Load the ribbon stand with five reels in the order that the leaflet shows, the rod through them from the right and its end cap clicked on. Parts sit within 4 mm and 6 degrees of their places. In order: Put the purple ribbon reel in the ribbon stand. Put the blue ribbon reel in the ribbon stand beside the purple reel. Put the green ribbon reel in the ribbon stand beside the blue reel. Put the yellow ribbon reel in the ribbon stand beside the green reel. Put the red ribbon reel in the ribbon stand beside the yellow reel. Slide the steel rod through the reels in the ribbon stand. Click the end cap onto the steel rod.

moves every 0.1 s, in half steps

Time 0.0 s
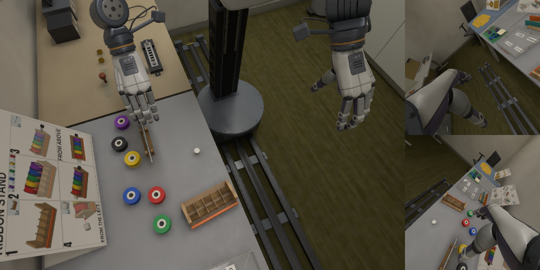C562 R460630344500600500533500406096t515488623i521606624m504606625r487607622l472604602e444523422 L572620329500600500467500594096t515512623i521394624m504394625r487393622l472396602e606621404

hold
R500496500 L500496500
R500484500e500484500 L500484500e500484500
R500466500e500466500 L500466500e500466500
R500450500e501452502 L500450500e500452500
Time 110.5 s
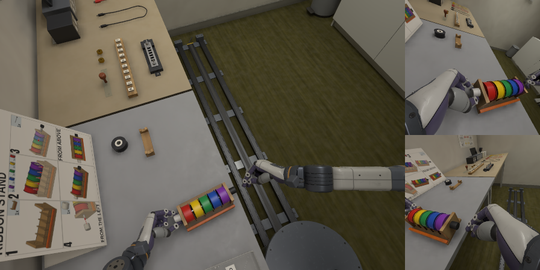C562 R531694305438571467454500589000t515560618i523547623m505540620r490542557l478541551e655652294 L474695277577559525542483411001t516463623i516439624m507455563r490457556l478458551e497617202

Ri496488494 Lt504470486i506531485m500499500r500500499
Lt503478491i504524490m500499499r500499499l500499499
Rt504516490 Lt502486495i503517494
Rt505517488i497486493
Ri497486493m500495496 Lt501487496i501515495l500500501
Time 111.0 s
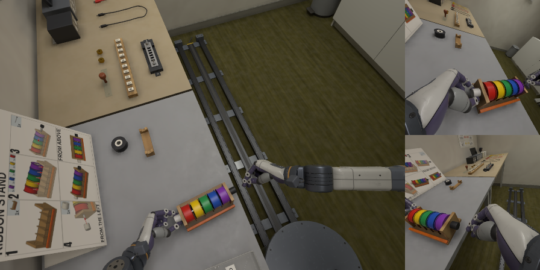C562 R530695305438571467454500589000t514560618i522547624m505540619r490542557l478541551e655652294 L474695277577559525542483411003t517464624i516438625m507454562r490456555l478458550e497617202

Rt504510494i498492496m500499499r500500501l500500501 L500500500t501494498i501507498
Rt502487503i501508501m501515504r500500503 Lt500499500i501500500l500501500
Rt501465507i502519502m500526506r500497506l500499505 Lt500502500i501497500l500500499
Rt501465507i503525502m501530506r500498507l500499504 Lt500503500i500496500
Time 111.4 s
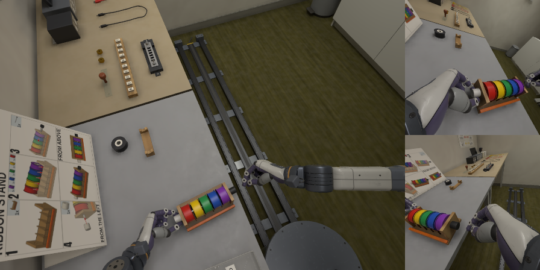C562 R531695305438571467454500589000t515558615i522548621m505543616r490541561l478540554e655652294 L474695277577559525542483411007t516466624i517436625m507454562r490456555l477458550e497617202

Ri502525503m501529508l501498506 Lt500516499i500487500m500501504r500502503l500500502
Rt500464510r500501503 Lt499518500i499482500m500501506r500504504l501501503
Rt500463510i501521505m501524510r500500502 Lt499514500i499489500r500502504l501502504
Ri501522505l500500501 Lt499505500i499498500m500500506r500501506l501501504
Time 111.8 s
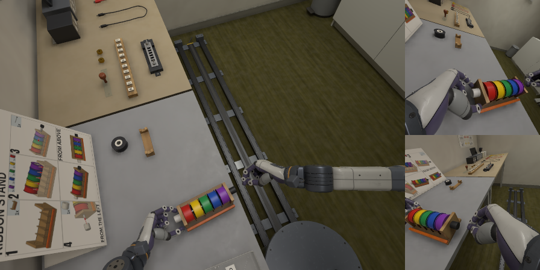C562 R531694305438571467454500589000t515558614i522550620m505546614r490540566l479539559e655652294 L474695277577559525542483411030t515483624i516420625m507456567r490459559l478459553e497617202

Li499503500m500500506l501501503
Rt500462511i502522506 Lr500501504l501502504
Lm500501504r500501503
Lr500500502l500501504
Lr500500502l500500502
hold
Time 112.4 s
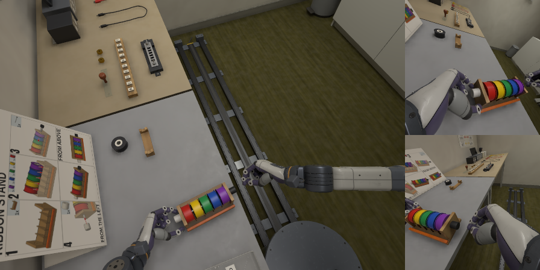C562 R531694305438571467454500589000t515557614i522550619m505546613r490540566l479539559e655652294 L474695277577559525542483411028t515483624i515423625m507457574r490460566l478461559e497617202

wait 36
R510484503 L491494495
R523462507e530496522 L475486487
R536438510 L467464480
R541422511 L471438479
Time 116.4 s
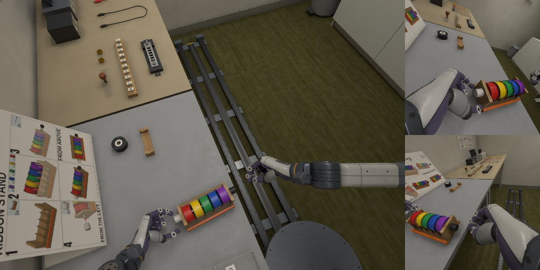C562 R534688306437571468454500589000t515557614i522550619m505546613r490540566l479539559e659652298 L470692274577559525542483411028t515483624i515423625m507457574r490460566l478461559e496616202

R541416507 L481414479
R538418503 L491402479
R528436501e524494522 L497412482e482432448
R520456502 L499434488
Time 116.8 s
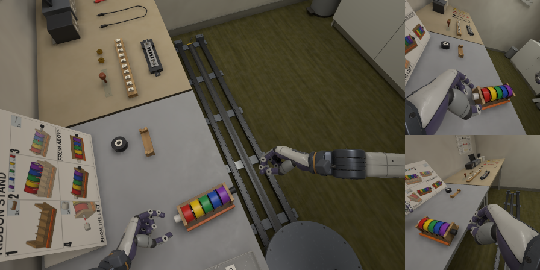C562 R542672307437571468454500589000t515557614i522550619m505546613r490540566l479539559e666650301 L468675270577559525542483411028t515483624i515423625m507457574r490460566l478461559e493603191

R510478503 L498464494
hold
R500498500
L500500500
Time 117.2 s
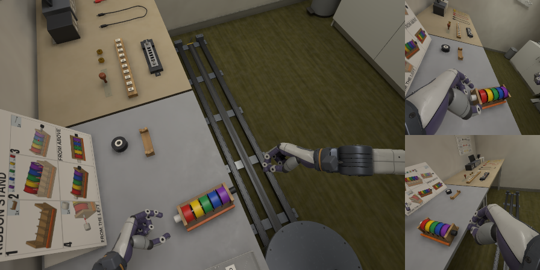C562 R543669307438571467454500589000t515557614i522550619m505546613r490540566l479539559e667650303 L467670270577559524542483411028t515483624i515423625m507457574r490460566l478461559e492599189

hold
hold
hold
hold
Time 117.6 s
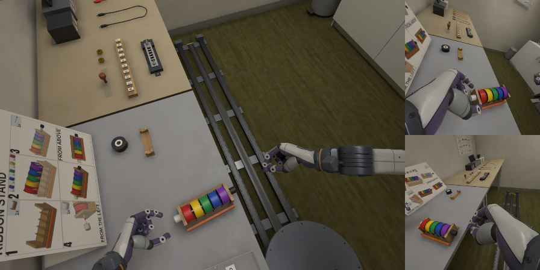C562 R543669307438571467454500589000t515557614i522550619m505546613r490540566l479539559e667650303 L468670270577559525542483411028t515483624i515423625m507457574r490460566l478461559e492599189

hold
hold
hold
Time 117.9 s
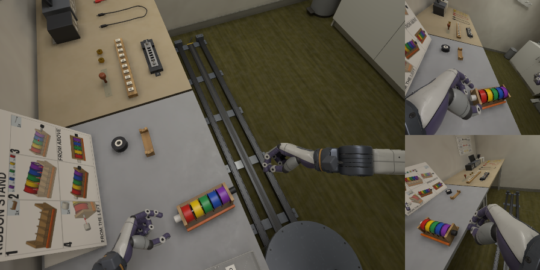C562 R543669307438571467454500589000t515557614i522550619m505546613r490540566l479539559e667650303 L468670270577559525542483411028t515483624i515423625m507457574r490460566l478461559e492600189

hold
hold
hold
hold
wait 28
done
